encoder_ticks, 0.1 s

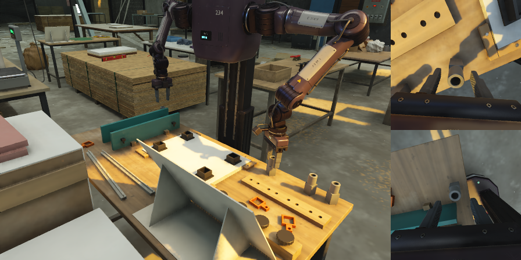R joints 74 127 -136 136 -36 -29 4, 94 -374 128, 0 1 -100, -97 26 0, 56. L joints 70 90 -128 118 -36 -24 -113, 211 379 64, 0 0 -100, -63 -77 0, 57. Torso joints 879. Base. Camera 1128 744 625, -70 -58 -42, -65 76 1
2894,3496,504,3592,1634,1720,2096,56,2847,3068,590,3392,1642,1779,761,57,879,0,0,2048

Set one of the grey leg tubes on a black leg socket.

2894,3496,503,3592,1635,1721,2095,56,2821,3026,577,3356,1690,1784,763,57,879,0,0,2048
